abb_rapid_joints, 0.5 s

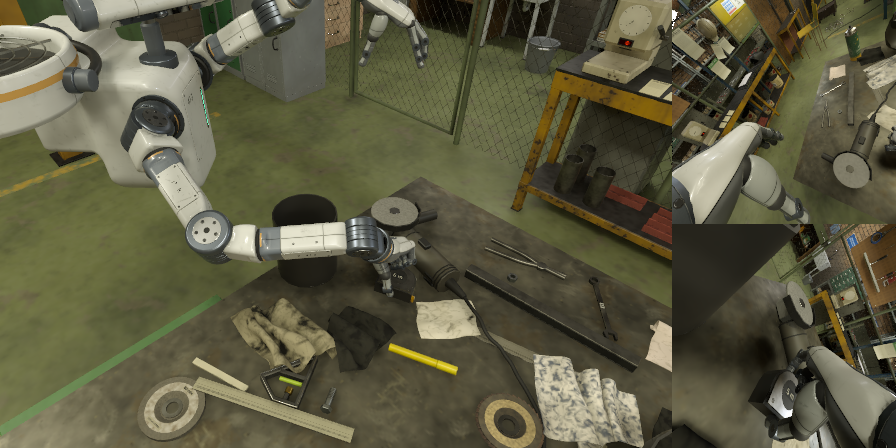R joints 55 49 -44 62 91 -66 -78, 565 -306 49, 30 -13 -95, 35 94 -2, 41, tips 16 7 121, 15 84 118, 6 44 64, -10 41 57, -21 41 52. L joints 121 -11 -65 30 64 -97 38, 543 -42 418, 0 0 -100, -100 0 0, 96, tips 15 12 123, 21 -106 124, 4 -106 125, -13 -107 122, -28 -104 102. Torso joints 621. Camera 460 -952 761, -3 76 -65, 100 3 0
T_ROB_R: MoveAbsJ [55.4,49.0,-44.0,62.2,90.7,-66.2,-78.2], vmax, fine, tool0;
T_ROB_R: g_MoveTo 41.4;
T_ROB_R: Set_thumb [15.6,7.3,121.5];
T_ROB_R: Set_index [15.1,83.6,117.9];
T_ROB_R: Set_middle [6.0,43.8,63.8];
T_ROB_R: Set_ring [-9.8,40.7,57.1];
T_ROB_R: Set_little [-21.3,40.6,51.8];
T_ROB_L: MoveAbsJ [120.9,-10.7,-64.8,29.9,64.0,-97.4,37.6], vmax, fine, tool0;
T_ROB_L: g_MoveTo 96.0;
T_ROB_L: Set_thumb [15.0,12.0,123.1];
T_ROB_L: Set_index [21.1,-105.6,124.2];
T_ROB_L: Set_middle [4.0,-106.2,125.3];
T_ROB_L: Set_ring [-12.5,-106.9,121.5];
T_ROB_L: Set_little [-28.1,-104.4,102.2];
Set_torso [621.2];

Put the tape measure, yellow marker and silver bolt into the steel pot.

T_ROB_R: MoveAbsJ [66.2,55.4,-45.5,77.7,90.6,-81.8,-61.0], vmax, fine, tool0;
T_ROB_R: g_MoveTo 26.5;
T_ROB_R: Set_thumb [16.3,29.2,119.0];
T_ROB_R: Set_index [17.0,65.0,114.2];
T_ROB_R: Set_middle [6.0,44.8,62.3];
T_ROB_R: Set_ring [-10.4,42.5,56.0];
T_ROB_R: Set_little [-21.3,41.5,50.9];
T_ROB_L: MoveAbsJ [120.7,-10.5,-64.8,30.3,64.0,-97.5,37.8], vmax, fine, tool0;
